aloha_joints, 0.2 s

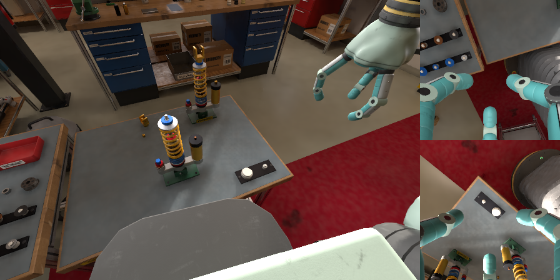R joints 125 72 -89 118 -125 151 60, 335 -373 1131, 0 0 -100, -34 94 0, 73, tips 0 -44 146, 39 22 146, -38 22 146. L joints 142 72 -110 117 -115 139 -75, 334 381 1130, 0 0 -100, 35 -94 0, 47, tips 0 31 147, 28 -16 147, -27 -16 146. Torso joints 333. Base. Head -13 50. Camera 99 -18 1367, 62 -15 -77, -23 -97 0
[2.472, 1.251, -1.919, 2.050, -2.016, 2.430, -1.316, 0.33, 0.000, 0.031, 0.147, 0.028, -0.016, 0.147, -0.027, -0.016, 0.146, 2.175, 1.249, -1.552, 2.058, -2.188, 2.634, 1.044, 0.51, 0.000, -0.044, 0.146, 0.039, 0.022, 0.146, -0.038, 0.022, 0.146, 0.333, 0.000, 0.000, 0.000, -0.231, 0.872]

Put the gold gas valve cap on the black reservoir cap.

[2.471, 1.250, -1.919, 2.049, -2.016, 2.428, -1.316, 0.33, 0.000, 0.031, 0.147, 0.028, -0.016, 0.147, -0.027, -0.016, 0.146, 2.174, 1.248, -1.552, 2.057, -2.189, 2.633, 1.044, 0.51, 0.000, -0.045, 0.146, 0.039, 0.022, 0.146, -0.038, 0.022, 0.146, 0.333, -0.001, 0.008, -0.095, -0.231, 0.872]
